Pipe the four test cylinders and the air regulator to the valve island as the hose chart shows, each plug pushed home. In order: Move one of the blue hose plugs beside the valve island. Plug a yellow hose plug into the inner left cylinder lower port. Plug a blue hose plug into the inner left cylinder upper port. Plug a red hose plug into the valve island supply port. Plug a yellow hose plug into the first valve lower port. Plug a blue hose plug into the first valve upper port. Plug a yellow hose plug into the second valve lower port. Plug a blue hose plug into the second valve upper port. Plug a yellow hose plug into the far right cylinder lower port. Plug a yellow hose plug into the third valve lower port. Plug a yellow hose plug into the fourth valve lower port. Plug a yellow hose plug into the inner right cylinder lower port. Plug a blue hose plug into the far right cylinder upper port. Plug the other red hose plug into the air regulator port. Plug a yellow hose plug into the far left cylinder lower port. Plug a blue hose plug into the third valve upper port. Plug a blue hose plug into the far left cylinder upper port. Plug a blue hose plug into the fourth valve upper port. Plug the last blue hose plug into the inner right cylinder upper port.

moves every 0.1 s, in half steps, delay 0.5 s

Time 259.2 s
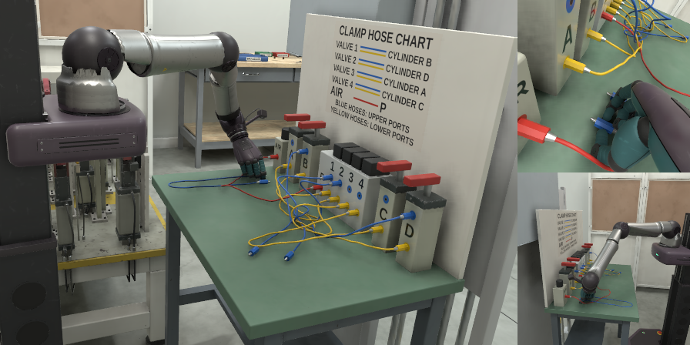C519 R510632619530595511535500406004t518533606i518561608m506543574r490540566l479539559e477531568

Rm500500497r500500497
R501496496t504525483i506476482m500500497r500500497l501501497
R502490492t503521486i505479485m500500497r500500497
R507474481t502518489i504482488m500500497r500500497l501501498
R512450472502500501500t502514492i503485491m500500497r500500497l500500498
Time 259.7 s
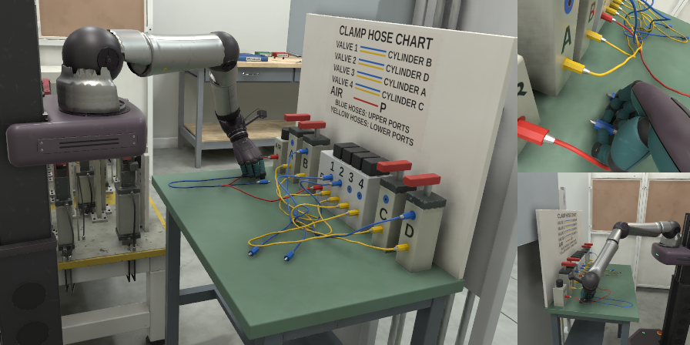C519 R511632619530595511535500406001t518534606i519557607m506543573r490540565l479539558e477531568

R512416470506500502500t502513493m500500497l500500498
R509386474510500503500t502515491i503484490m500500497r500501497l500500498
R509364475516500502500t502518489i503482488l500501498
R511358468520500503500t503520487i504479486m500501498
R523374438524500505500t503523485i505477483r499501499
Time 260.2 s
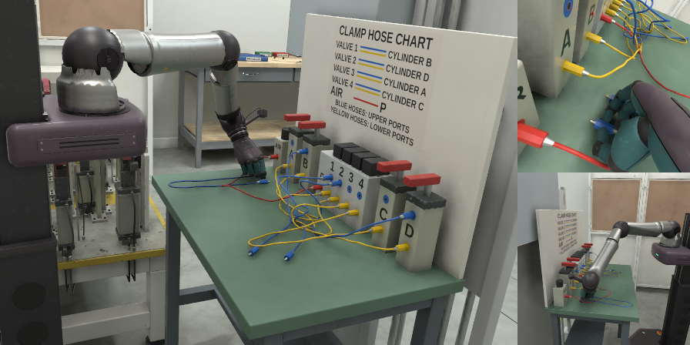C519 R511630618531595511535500406000t518535606i518558608m507543568r491540560l479540554e478529567

R538400407524500505500t503525482i505475480m500501499l500501499
R551436377524500505500t503522486i505478484m500501499r499501499
R559466363524500505500t503520487i505480485r500502499
R561486355526500505500
R562498351526500505500
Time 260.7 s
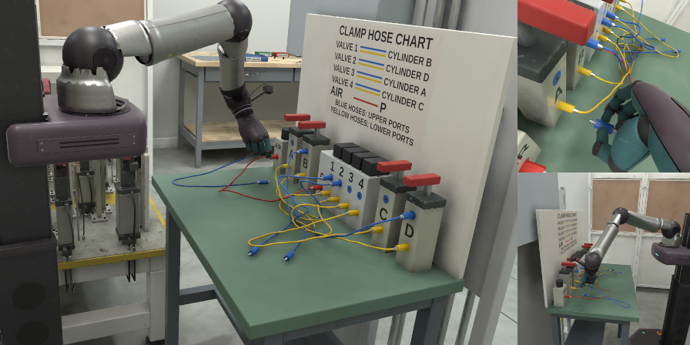C519 R514606612529593521535510407001t518535607i519557609m507544563r491541557l479541551e486504552

R560504351526500503500t502517490i504483489
R560508351526500505500t501514492i503486491
R560514351526500505500e497482354
R562518353526498505500e495492355
R562520353526498505500e489502360
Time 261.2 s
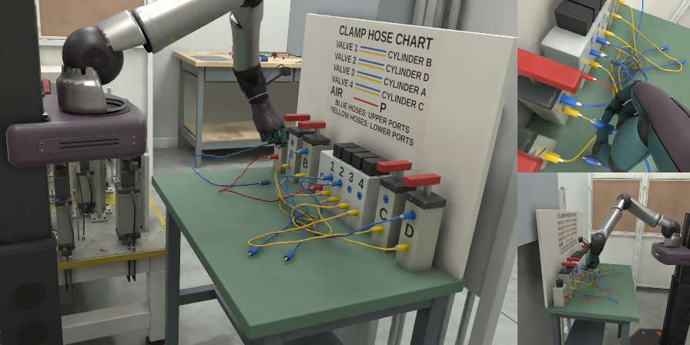C519 R523596591527590535535525409001t518535607i518557609m507545562r490543556l478542550e491489529

R563524356524500505500e487510368
R566532367522500504500e490528381
R570540389520500502500
R566546435516500502500
R555548480510500501500
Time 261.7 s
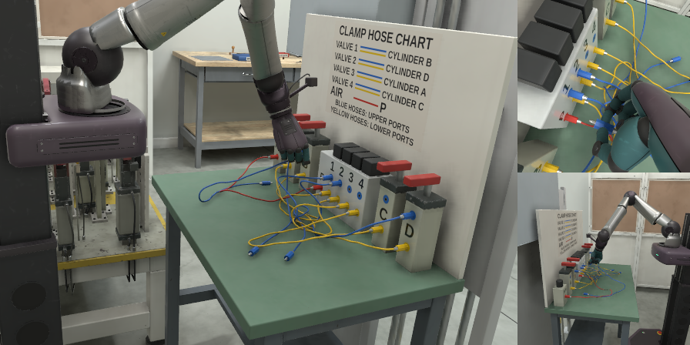C519 R536598562524583551534542416001t518535607i519557609m507545562r490543556l478542550e492483499

R539538509506500500500
R522526517
Rt502515491i503484489
hold
R499500502
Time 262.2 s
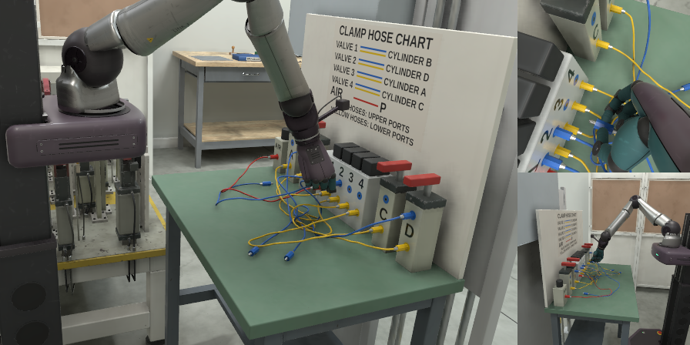C519 R549604538522575563533555423001t517535607i519557609m507545562r490543556l478542550e490489476

hold
hold
hold
hold
hold
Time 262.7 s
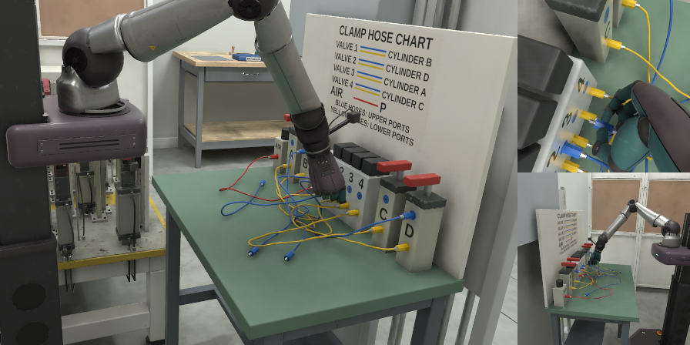C519 R555610540522573565533557425001t518535607i519557609m507545562r490543556l478542550e494495477

R496498501
hold
hold
hold
hold
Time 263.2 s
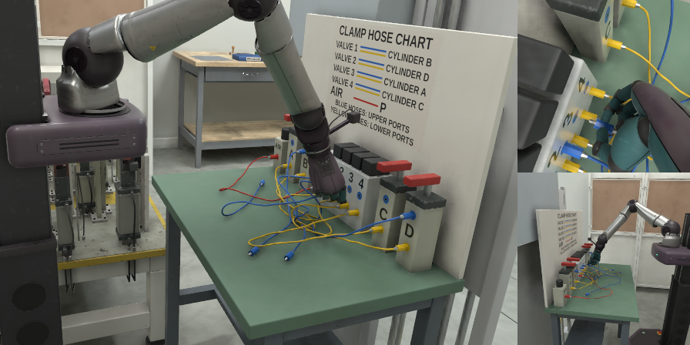C519 R555610540522573565533557425001t518535607i519557609m507545562r490543556l478542550e494495477

R510496503494494513500
R519494505490488522500
R524494511492488523500
R520496512
R514498510498496506500
R512498508
